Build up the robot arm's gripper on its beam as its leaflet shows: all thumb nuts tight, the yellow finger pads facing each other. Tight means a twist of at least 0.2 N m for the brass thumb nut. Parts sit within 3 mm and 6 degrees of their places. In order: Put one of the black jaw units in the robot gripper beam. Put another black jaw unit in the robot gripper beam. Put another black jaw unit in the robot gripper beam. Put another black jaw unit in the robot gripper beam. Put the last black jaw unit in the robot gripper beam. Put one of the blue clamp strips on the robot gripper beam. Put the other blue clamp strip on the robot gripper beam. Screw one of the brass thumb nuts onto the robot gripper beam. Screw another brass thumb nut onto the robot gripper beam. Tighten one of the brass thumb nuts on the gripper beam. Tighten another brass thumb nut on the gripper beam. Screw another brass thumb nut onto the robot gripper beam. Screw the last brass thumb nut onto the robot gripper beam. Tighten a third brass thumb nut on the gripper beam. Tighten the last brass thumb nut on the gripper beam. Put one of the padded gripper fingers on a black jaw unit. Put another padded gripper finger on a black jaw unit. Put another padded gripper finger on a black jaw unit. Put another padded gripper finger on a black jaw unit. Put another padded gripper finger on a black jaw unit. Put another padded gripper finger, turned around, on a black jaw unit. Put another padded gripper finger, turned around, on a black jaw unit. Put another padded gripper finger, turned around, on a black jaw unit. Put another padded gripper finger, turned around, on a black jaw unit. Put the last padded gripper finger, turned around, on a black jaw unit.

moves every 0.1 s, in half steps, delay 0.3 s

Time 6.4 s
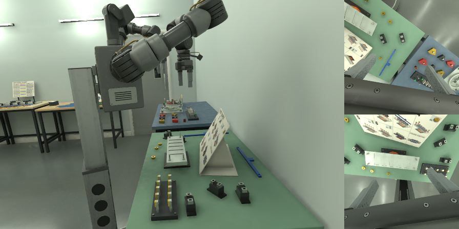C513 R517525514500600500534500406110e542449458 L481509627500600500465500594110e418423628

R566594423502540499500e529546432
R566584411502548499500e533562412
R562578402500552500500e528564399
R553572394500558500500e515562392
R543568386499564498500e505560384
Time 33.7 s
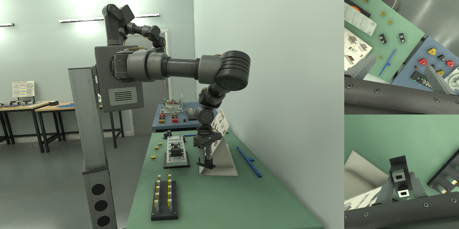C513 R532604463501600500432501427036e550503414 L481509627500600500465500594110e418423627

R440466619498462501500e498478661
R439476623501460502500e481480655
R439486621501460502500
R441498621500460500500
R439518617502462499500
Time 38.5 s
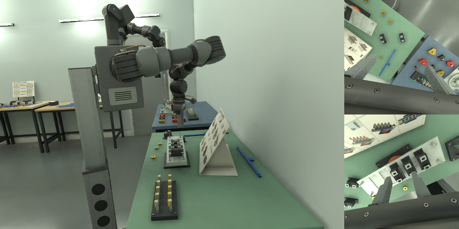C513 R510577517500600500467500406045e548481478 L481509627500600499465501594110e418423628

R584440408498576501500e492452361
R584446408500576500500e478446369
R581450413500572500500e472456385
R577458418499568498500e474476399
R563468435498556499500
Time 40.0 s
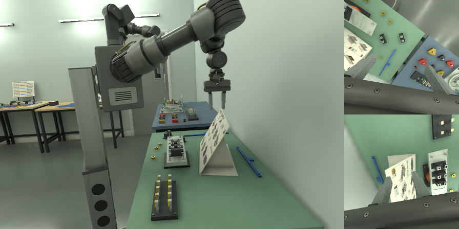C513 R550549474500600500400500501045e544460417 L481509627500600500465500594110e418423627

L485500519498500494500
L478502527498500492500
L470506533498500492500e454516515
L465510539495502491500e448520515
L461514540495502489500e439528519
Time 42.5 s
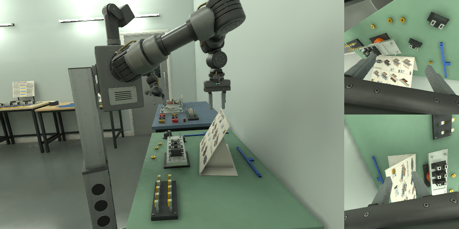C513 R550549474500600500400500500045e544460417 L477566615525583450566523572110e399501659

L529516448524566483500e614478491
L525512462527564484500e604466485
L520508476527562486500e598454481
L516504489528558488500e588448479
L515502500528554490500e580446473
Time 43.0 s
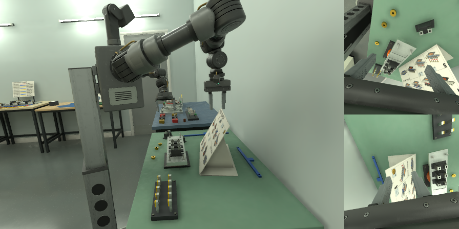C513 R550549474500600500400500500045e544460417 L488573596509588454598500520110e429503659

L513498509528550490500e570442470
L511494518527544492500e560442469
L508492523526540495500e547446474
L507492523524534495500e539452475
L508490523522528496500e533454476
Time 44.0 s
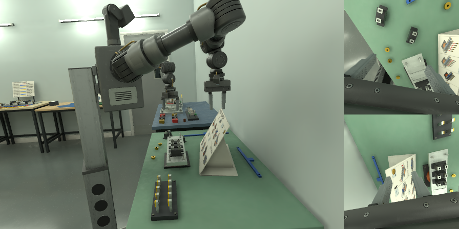C513 R550549474500600500400500500045e544460417 L495572599500600495580497440110e461477647

hold
hold
L509514495500500500460
L521534492500500500460
L538568487501500502460
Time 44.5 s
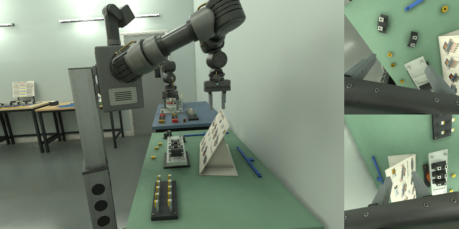C513 R550549474500600500400500500045e544460417 L495571602500600500576500435110e463474645

L548596486500500500460
L548618486500500500470e556582470
L542626488e551586467
L529628492
L519620495
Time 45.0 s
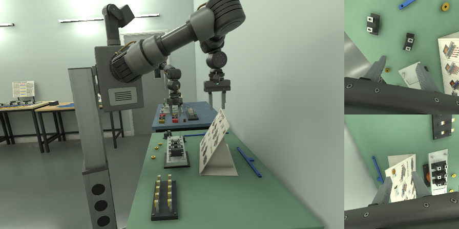C513 R550549474500600500400500500045e544460417 L504587599499600500576500435060e471484641

L508592498
L504562499e498560492
L500530500e492540500
hold
hold
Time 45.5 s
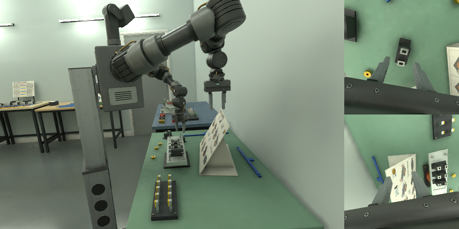C513 R550549474500600500400500500045e544460417 L510616597499600500576501435052e480505634

hold
L501510498
L503524495501500498500
L501542496
L499552498
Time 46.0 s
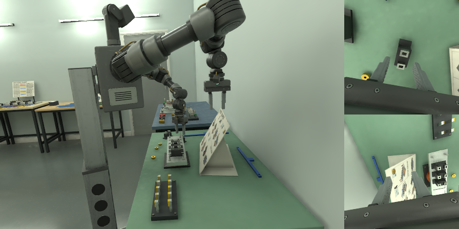C513 R550549474500600500400500500045e544460417 L510618597500600500576500435052e479510634

L500546500
L500532500
L500516500
hold
L498500501
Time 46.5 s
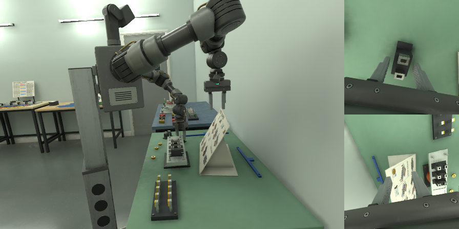C513 R550549474500600500400500500045e544460417 L510629596500600500576500435052e480518631

hold
L498500501500500500460
R500500500 L500500500500500500460
L500500500500500500460
hold
hold
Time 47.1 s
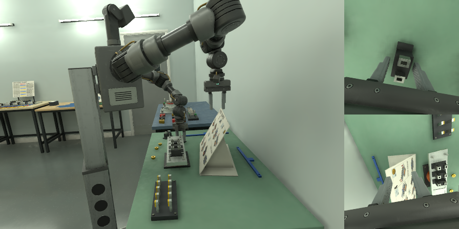C513 R550549474500600500400500500045e544460417 L510630596501600500576500435052e480519631

hold
L500500500500500500460
L500500500500500500464
L500496500
L500482500
L499460498500502500500
L500426492500504500500
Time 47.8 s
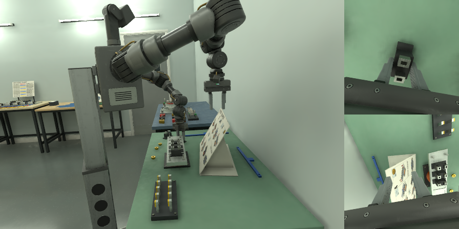C513 R550549474500600500400500500045e544460417 L510630596501600500576500435035e480519631

L498396484500506500500e506428513
L496380472500512500500e510414507
L492380457501520502500e517418495
L487394431499532502500e532424474
L483412409501542502500e545438454
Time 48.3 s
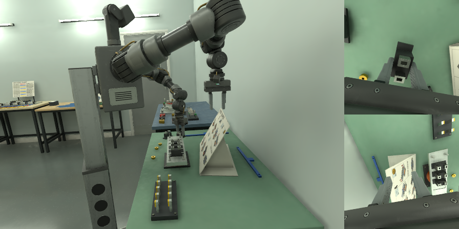C513 R550549475500600500400500500045e544460417 L510617595501600500575499433035e480510634

L479442389501550502500e561462429
L478472377501556502500e569486412
L477502374499558502500e571506397
Re500498500 L477524375498556501500e565528392
L479544389500550500500
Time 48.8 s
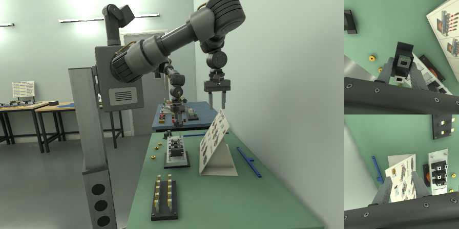C513 R550549474500600500400500500045e544460417 L506592576501600501551500414035e489493626

L481554410500542500500
L488550441498528501500
L494540471498514501500
L497526490
L498516499
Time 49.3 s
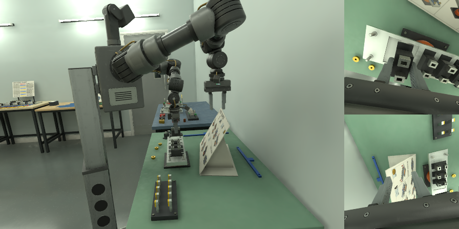C513 R550549474500600500400500500045e544460417 L500600547500600501507501400035e504501599

L500510500
L500508500
hold
hold
hold
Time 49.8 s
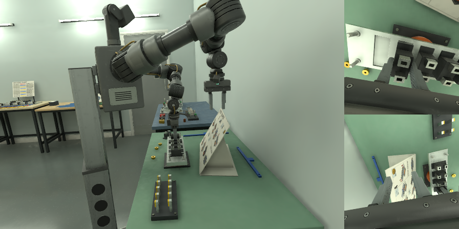C513 R550549474500600500400500500045e544460417 L500607543499600500500500400035e505507595

hold
L498500499499500498500
L499502496
L499506498
L500506500
L500506500
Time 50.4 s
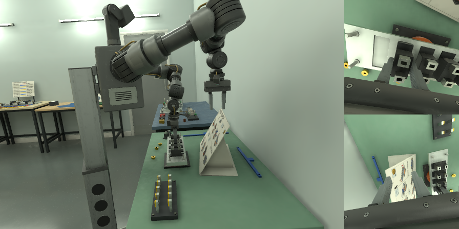C513 R550549474500600500400500500045e544460417 L499607543500600500500500400035e504508595

L500506500
L498508499
L498508499
hold
hold
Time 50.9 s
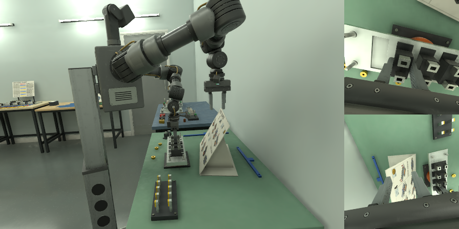C513 R550549474500600500400500500045e544460417 L500609542500600500501500400035e504509595

hold
L500500500500500500514
L500500500500500500509
hold
hold
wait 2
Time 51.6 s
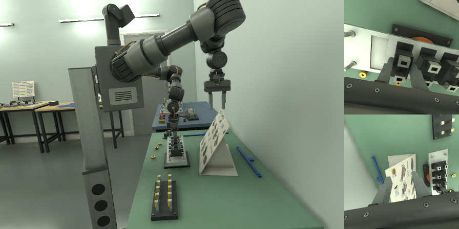C513 R550549474500600500400500500045e544460417 L499610542500600500501500400038e504510595

L500488500
L500470500
L499438504
L498400509500496500500e504412513
Re500500500 L496384530500492500500e494394531
L490394559500484500500
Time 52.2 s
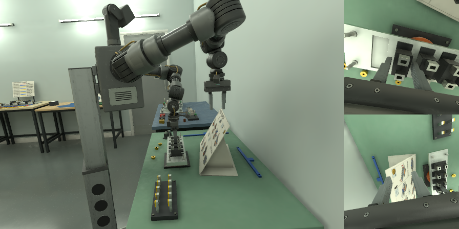C513 R550549474500600500400500500045e544460417 L500608542500600500501500400044e504508595

L482424592501476502500
L478454621501468502500
L476486636501464502500
L475512640501462502500
L476530636500462500500e398518616
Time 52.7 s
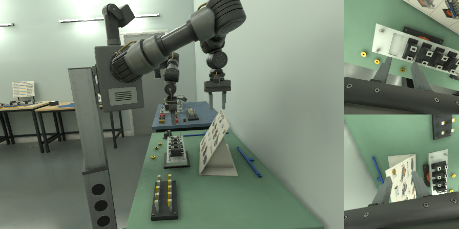C513 R550549474500600500400500501045e544460417 L498583553501600500511500401044e500486608

L475542634500462500500
L478550627500464500500
L477560625501466502500
L479568624502466499500
L478574621502468499500e412538543
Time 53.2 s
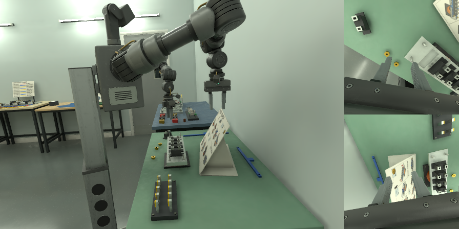C513 R550549474500600500400500500045e545460417 L492586589500600500543500410044e475488640

L481580609502470499500
L485586600500472500500
L486578577500478500500
L492564546502488499500
L499540519
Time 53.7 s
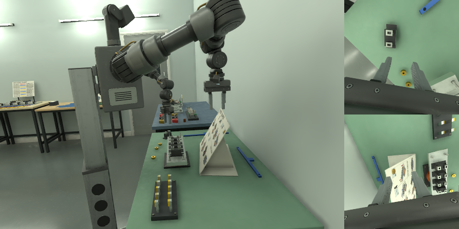C513 R550549474500600500400500500045e544460417 L487604620500600500568500427044e451499654

L501516504
hold
hold
hold
L499510496499498498508
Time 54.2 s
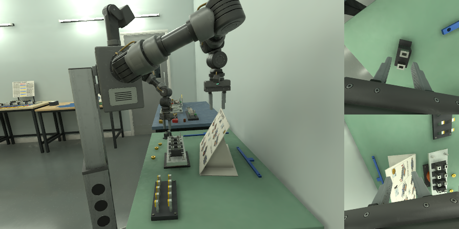C513 R550549474500600500400500500045e544460417 L485618632499600500575501434044e446507655

L500524494
L501542496
L501552498
L498548501
L500532500
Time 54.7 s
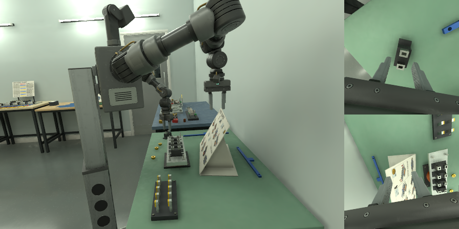C513 R550549474500600500400500500045e544460417 L485620631500600500576500435052e446509654

L500516500
hold
hold
hold
L500500500498500501460
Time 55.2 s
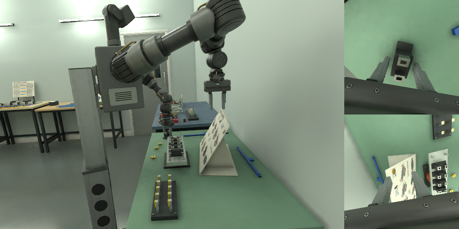C513 R550549474500600500400500500045e544460417 L485630631500600500576500435052e449515652

L500500500498500501460
L500500500500500500460
L500500500500500500460
L500500500500500500464
hold
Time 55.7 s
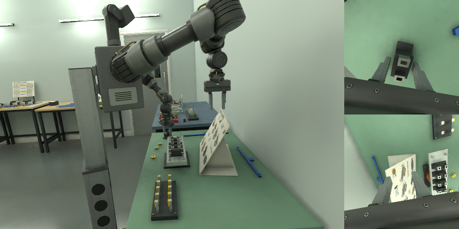C513 R550549474500600500400500500045e544460417 L485630631500600499576500435041e449515652

L499490498
L500472494
L506446476500508500500
L511420445500518500500
L517412414500528500500
L522418394500534500500
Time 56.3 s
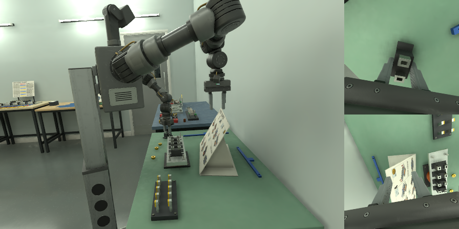C513 R550549474500600500400500500045e544460417 L485628630500600500576500435035e448514653

L523430383501538502500e583468464
L525438375501542502500e602470448
L526448372500542500500e610472434
L525456368500544500500
L525464366501544502500
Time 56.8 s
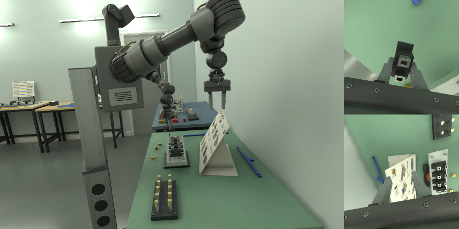C513 R550549474500600500400500501045e544460417 L489608609501600500557500418035e459504650

L526474364501546502500
L526492372500542500500
L522514388498536501500e572516394
L514530417498526501500
L506536457499516498500
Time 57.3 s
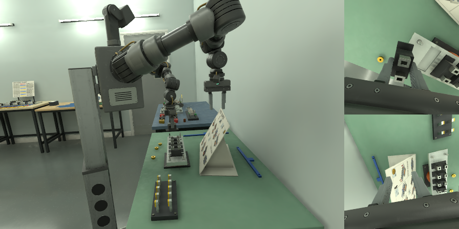C513 R550549474500600500400500500045e544460417 L496598575500600501521501402035e488500627

L502534485
L499522498
L500514500
L500508500
L500506500
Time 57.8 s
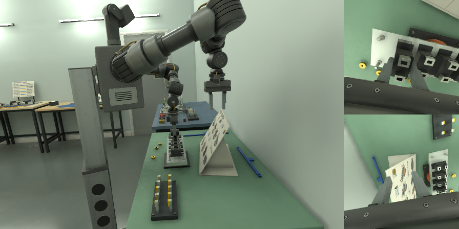C513 R550549474500600500400500500045e544460417 L499605556500600501500501400035e499506609

hold
hold
hold
hold
hold
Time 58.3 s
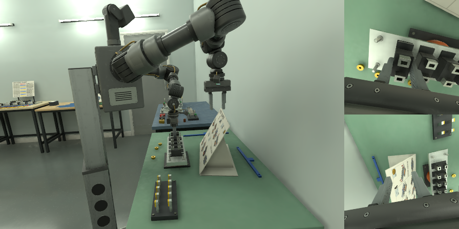C513 R550549474500600500400500500045e544460417 L499607556500600500501500400035e498509609

L500500500
L500504500499500502500
L500506500
L500506500500500500500
L498506501
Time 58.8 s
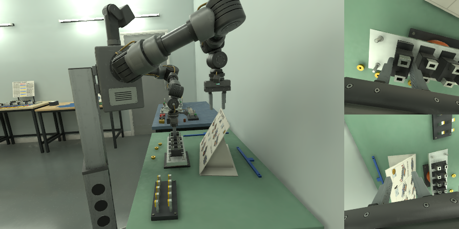C513 R550549474500600500400500500045e544460417 L499608556500600500501500400035e498509609

L498508501
L498508501
L500506500
L500502500
hold
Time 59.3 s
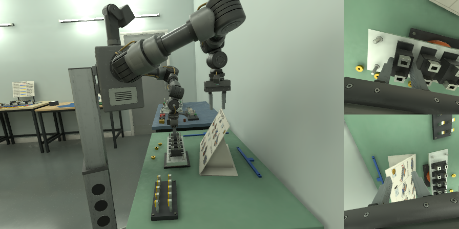C513 R550549474500600500400500500045e544460417 L499610556500600500501500400035e498510610

hold
R514502490502500501488 L500502500500500500514
R534508480506500500500 L500498500500500500509
R562518464513500501500 L499480498
R588528452518502499500 L500454500
R603540446521502500500 L501418504500496500500
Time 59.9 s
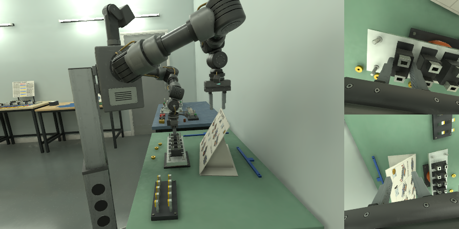C513 R551549474500600500400500500045e544460416 L499610556500600500500500400041e498511610

R608554447520502498500 L502386514500492500500
R603568459518500499500e502550477 L503374534500482500500e484386538
R596582471518500497500 L504374557501472502500
R585596486514500498500 L506382579501462502500
R572610498512502499500 L507390592501456502500e422390576
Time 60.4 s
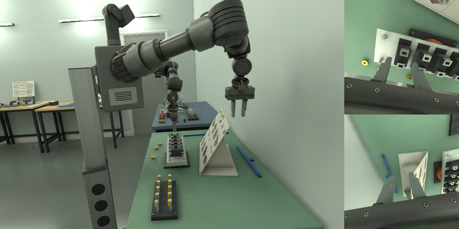C513 R573557462500599515400499501033e542472402 L499595557500600500503500400044e498499612

R558618513510502497500 L508400602501450502500e410396571
R545624520507500496500 L509406606500446500500e401416569
R532628526505500496500 L509418606500444500500e403444563
R522630533 L508430602501448502500e412454550
R515626539 L506450579501460502500e437458526
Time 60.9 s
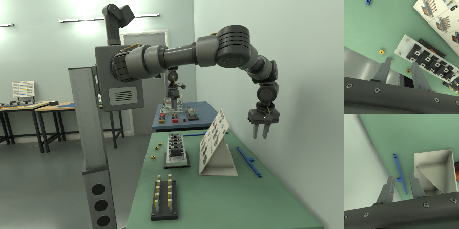C513 R594583459500596527400499502033e548489407 L501565578500600500537500407044e482470629

R509618539 L504470551500474500500e462470511
R504592530 L503488524500486500500
R502560520502500499500 L502496506
R499528513
hold
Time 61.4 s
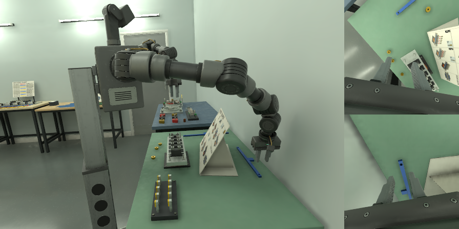C513 R600615466500596529400500502033e552512425 L503549600500600500570500428044e462458640

hold
hold
hold
hold
R501508502
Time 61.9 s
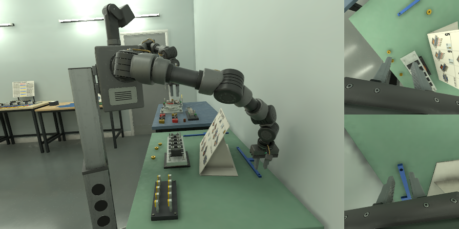C513 R600624469501595530400500502033e551519430 L503549600500600500571500430044e461458640

R501518502
R498532507
R501540510
R500540515
R501534510
R500524506
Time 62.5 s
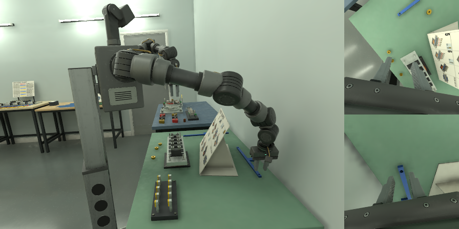C513 R600627469501595530400500502033e551522432 L503549600500600500571500430044e461458640

R499512504
R500506500
R500502500
hold
hold
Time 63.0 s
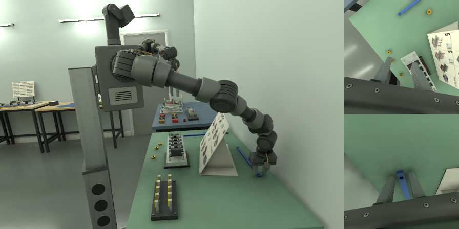C513 R600635472500595530400500502033e549529439 L503549601500600500571500430044e461458640

R500498500500500500468
hold
hold
R500500500
hold
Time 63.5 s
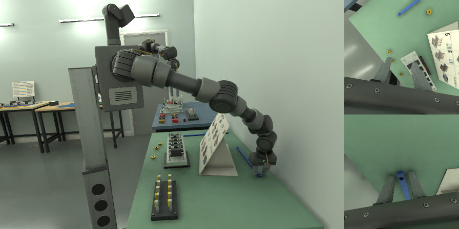C513 R600635472501595530400500502029e549529439 L503549601500600500571500430044e461458640

hold
R499500496
R498498480
R498496457
R496496428500502500500
R491496409
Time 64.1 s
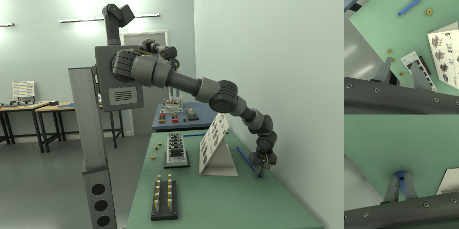C513 R600635472501595530400500502014e549529439 L503549601500600500571500430044e461458640

R484498399500504500500
R478498398500506500500
R470500402500506500500
R465498404500508500500
R461498405500508500500
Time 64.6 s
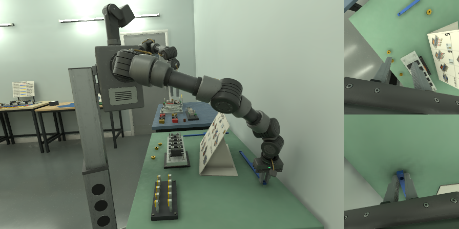C513 R598634453501596530400500503014e548526424 L503549600500600500571500430044e461458640

R461498405500508500500
R461500405500508500500
R464502408498508501500
R475502426498506501500
R482504445
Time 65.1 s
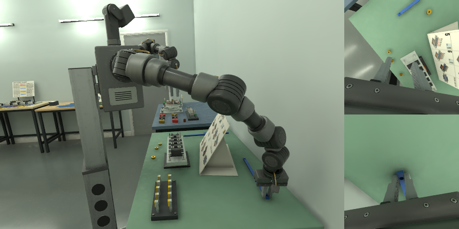C513 R590634428503595530400500510014e541522402 L503549600500600500571500430044e461458640

R492504471498502501500
R497502490
hold
hold
R487500497498502501500
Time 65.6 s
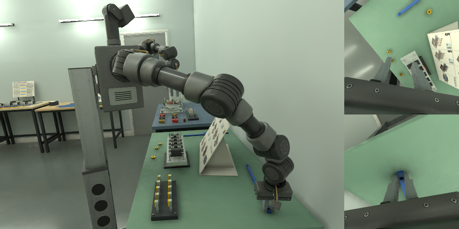C513 R583635411505595530401500514014e535521392 L503549600500600500571500430044e461458640

R471498492498506501500
R448498484500510500500
R434498481500514500500
R439500482500512500500
R457500489502508499500
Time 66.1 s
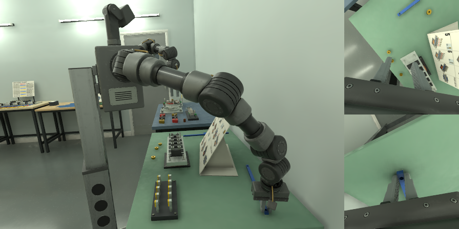C513 R579635410505596528402500518014e534520389 L503549601500600500571500430044e461458640

R480500495
R494500500502500501500
hold
hold
R500500500502500499530
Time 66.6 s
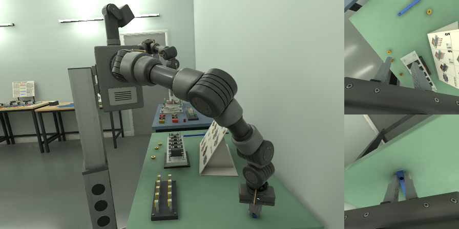C513 R568635407508596528403501525014e526517379 L503549600500600500571500430044e461458640

hold
hold
R500500500500500500500
hold
hold
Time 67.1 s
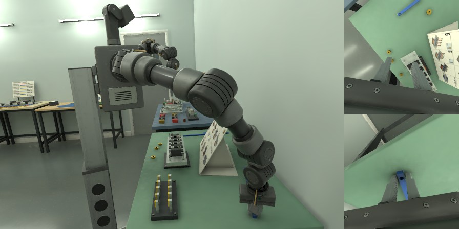C513 R568635407507596529403500525026e526517379 L503549600500600500571500430044e461458640

R500498500
R500484500
R501466504500504500500
R509456518496522501500
R517456537492542502500
R525462558488566508500
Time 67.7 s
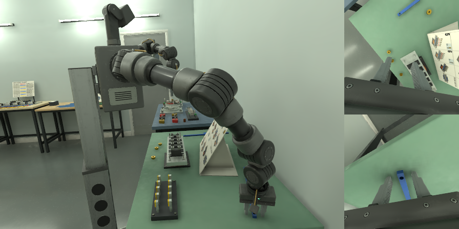C513 R568634407507596529403500525044e526516379 L503549600500600500571500430044e461458640

R531472572486584510500
R535482581487592512500e558506565
R534492584487596514500
R532498584490596517500
R528506584493594519500
